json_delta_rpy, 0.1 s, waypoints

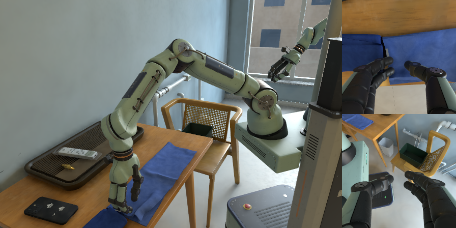R 361 -94 974, 12 61 -78, 97 -23 -3, 26, tips 0 -25 176, 15 23 178, -15 24 178. L -125 829 789, 0 0 -100, 71 -71 0, 26, tips 0 25 177, 15 -23 178, -15 -23 179. Camera -782 873 1384, 87 -26 -41, -30 -95 -4

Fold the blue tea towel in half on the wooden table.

{"right": {"position": {"x": 0.1, "y": 0.4, "z": 0.1}, "rotation": {"roll": 0.0, "pitch": 0.0, "yaw": 0.1}, "thumb": {"thumb_x": 0.0, "thumb_y": 0.1, "thumb_z": 0.0}, "index": {"index_x": 0.0, "index_y": 0.1, "index_z": -0.1}, "middle": {"middle_x": 0.0, "middle_y": 1.2, "middle_z": 0.1}}, "left": {"position": {"x": -0.6, "y": -0.3, "z": -6.7}, "rotation": {"roll": 0.0, "pitch": 0.1, "yaw": -0.3}, "thumb": {"thumb_x": 0.0, "thumb_y": 0.0, "thumb_z": 0.1}, "index": {"index_x": 0.0, "index_y": 0.1, "index_z": 0.1}, "middle": {"middle_x": 0.0, "middle_y": 0.1, "middle_z": 0.1}}}
